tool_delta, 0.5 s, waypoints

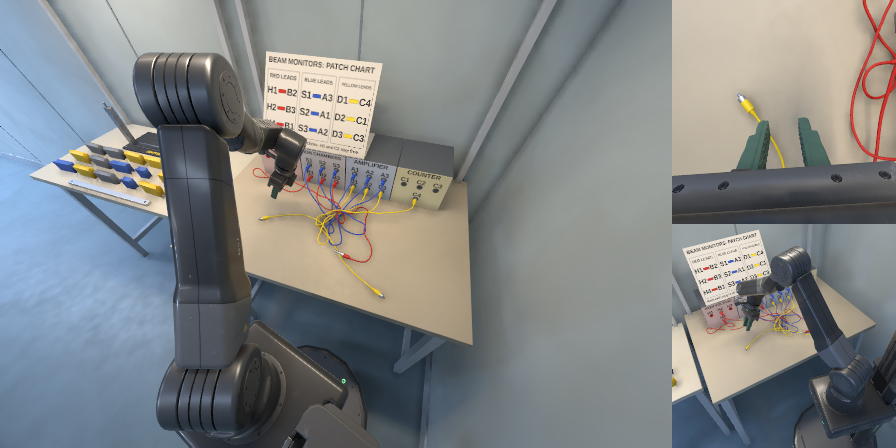R -217 580 639, -40 91 12, 30 0 96, 30. Base. Head -57 50. Camera 1531, 0 77 64, 100 0 0

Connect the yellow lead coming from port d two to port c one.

R504459530524497447500 B500500500
